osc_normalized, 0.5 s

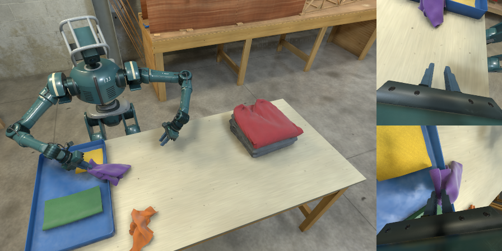R 475 -133 914, 1 55 -84, 2 84 55, 11. L 414 290 906, 0 -64 -76, -100 0 0, 26. Base. Camera 1327 156 1938, -68 22 -70, 31 95 0

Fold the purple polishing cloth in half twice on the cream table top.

[-0.004, -0.122, -0.104, 0.114, -0.003, 0.004, 0.87, 0.000, 0.000, 0.000, 0.000, 0.000, 0.000, 0.53, 0.000, 0.000, 0.000]
